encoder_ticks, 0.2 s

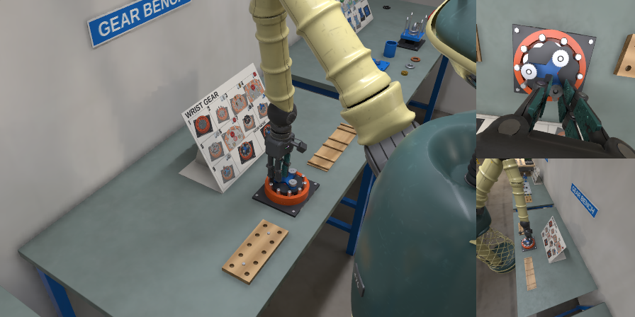R joints 146 29 -54 137 88 -12 79, 272 -592 87, 0 -1 -100, 71 71 0, 22. Torso joints 737. Base. Camera 445 504 1019, -3 -78 -62, -100 5 -1
3714,2382,1439,3607,3051,1917,2947,22,737,0,0,2048

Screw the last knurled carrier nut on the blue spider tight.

3704,2374,1440,3607,3046,1907,3178,0,737,0,0,2048
